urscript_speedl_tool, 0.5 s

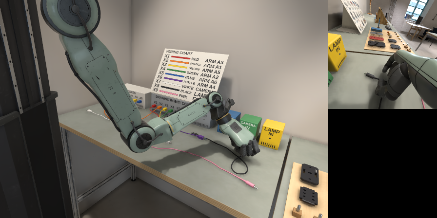R 364 467 748, 32 93 20, 54 0 -84, 13, tips 23 34 129, 23 79 131, 8 52 89, -14 48 79. Base. Camera 493, 2 36 93, 100 -4 0

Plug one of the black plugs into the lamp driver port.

speedl(in_tool([0.052, -0.004, 0.058, -0.02, -0.01, 0.05]), a=5)
rq_move(239)
set_thumb([0.000, 0.009, -0.003])
set_index([0.003, -0.012, -0.004])
set_middle([0.000, 0.000, -0.003])
set_ring([0.000, 0.000, -0.003])
set_base([0.000, 0.000, 0.000])
